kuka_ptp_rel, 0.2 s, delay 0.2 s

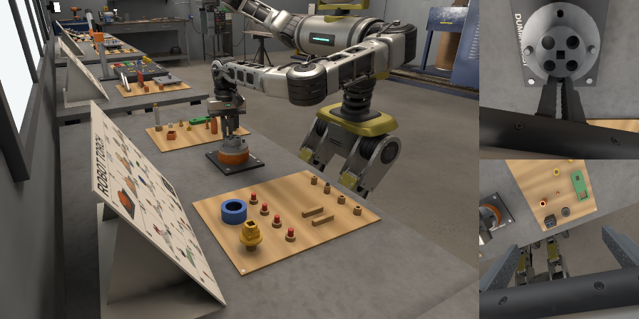R joints 135 60 -102 103 -62 111 -124, 367 -292 1141, 0 0 -100, -17 -99 0, 110. L joints 77 6 -86 85 77 -91 -26, 419 -45 851, 0 0 -100, 97 -24 0, 8. Torso joints 368. Base. Camera 814 836 1236, -40 -81 -44, -89 45 -2

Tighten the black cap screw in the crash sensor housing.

L: PTP_REL {A1 -0.38, A2 -0.22, A3 0.48, A4 -0.43, A5 -0.28, A6 -0.46, A7 4.96}
L: GRIP(23.2)
